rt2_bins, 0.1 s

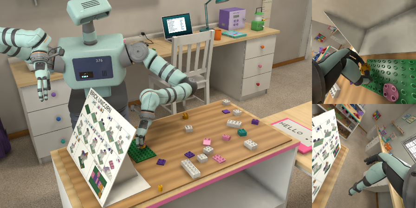R 516 -153 332, 3 0 -100, 100 0 3, 81, tips 13 -10 103, 18 89 104, 3 89 105. L 530 182 55, -1 -5 -100, -93 37 -1, 13, tips 14 -21 91, 14 -55 92, 5 -38 54. Base. Camera 1622 111 797, -89 12 -45, 15 99 -4

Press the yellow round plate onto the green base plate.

0 128 128 128 128 128 128 0 128 128 128 128 128 128 128 128 128 134 125 125 128 128 128 255 128 128 128 128 128 128 128 128 128 128 128 128
